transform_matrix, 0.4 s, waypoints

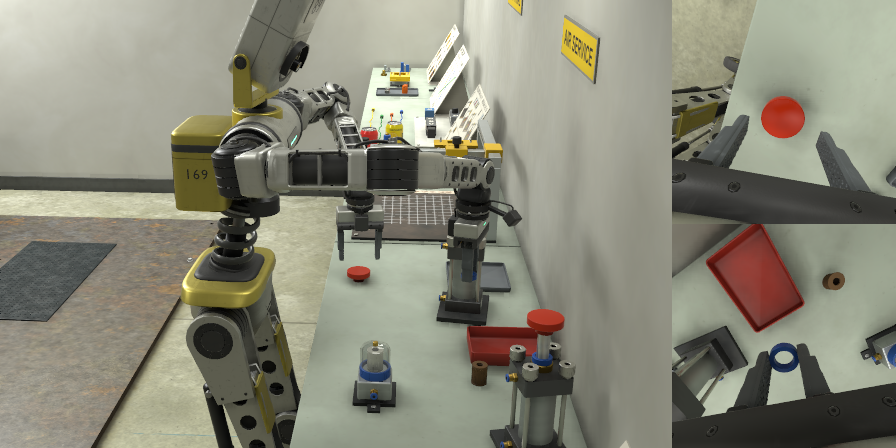R 478 -83 181, 0 0 -100, -26 -96 0, 30. L 228 264 70, 0 0 -100, 98 20 0, 77. Base. Camera 388 -1694 865, -10 93 -34, 99 11 0
right matrix: 0.964 -0.265 -0.002 0.478 -0.265 -0.964 -0.001 -0.083 -0.001 0.002 -1.000 0.181; gripper: 0.030
left matrix: -0.195 0.981 -0.004 0.228 0.981 0.195 0.000 0.264 0.001 -0.004 -1.000 0.070; gripper: 0.077
base: 0.000 0.000 0.000

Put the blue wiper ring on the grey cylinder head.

right matrix: 0.969 -0.248 -0.004 0.480 -0.248 -0.969 0.006 0.056 -0.005 -0.005 -1.000 0.263; gripper: 0.000
left matrix: -0.192 0.981 -0.004 0.228 0.981 0.192 0.000 0.264 0.001 -0.004 -1.000 0.071
